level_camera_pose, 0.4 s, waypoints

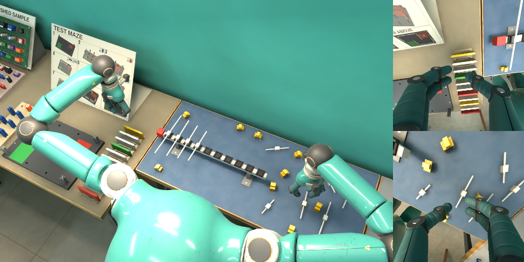R 295 1160 548, 0 100 0, 99 0 13, 24, tips 0 -21 146, 12 20 147, -12 20 147. L -342 1090 862, 0 100 0, 78 0 -63, 24, tips 0 21 145, 12 -20 146, -12 -20 147. Base. Camera 1262, -4 82 57, 100 5 0
R574790387500600500599500513024t500500500i500500500m500500500 L414773465500600500578500437024t500500500i500500500m500500500 B500500500

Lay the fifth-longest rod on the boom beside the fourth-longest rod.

R588798377500600500594500467024t500501500i500499500 L402773470499600500573501432025t500499500
